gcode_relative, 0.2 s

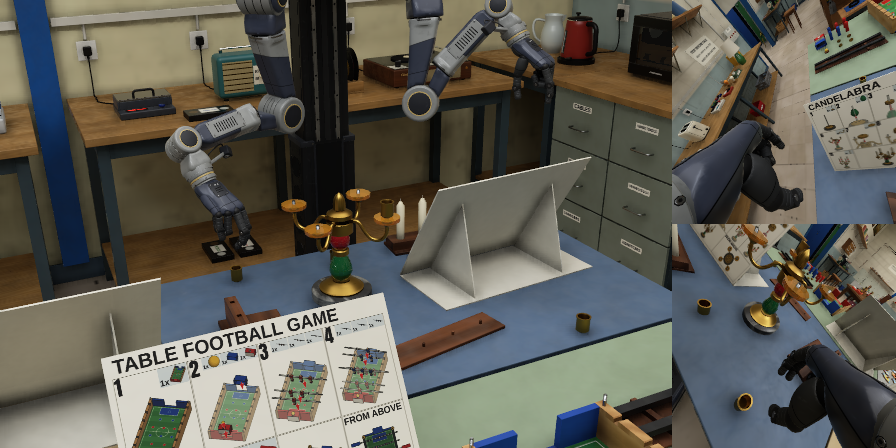R 264 -375 122, 0 0 -100, 88 48 0, 44, tips 14 18 124, 24 76 125, 6 76 125, -10 41 65, -22 39 59. L 303 400 367, 0 0 -100, -88 -47 0, 43, tips 15 -7 124, 15 -87 126, 6 -44 74, -10 -40 66, -21 -39 60. Base. Camera 1809 -740 811, -85 34 -39, 38 92 -3

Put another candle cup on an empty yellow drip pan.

T1 G91 G1 X-15.7 Y4.0 Z-27.6 A0.2 B-0.1 C0.4 S43.8
